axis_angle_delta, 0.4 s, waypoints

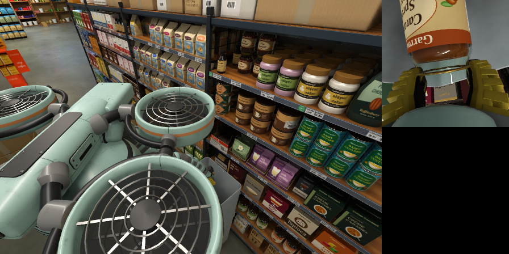R 398 -420 905, 7 -57 -82, 99 11 0, 54. Camera -313 -352 1901, 78 7 -62, 7 -100 -2

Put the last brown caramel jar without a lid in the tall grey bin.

position: 0.1 0.0 -4.2; rotation: 0.99 -0.08 0.13 0.3; gripper: 3.8
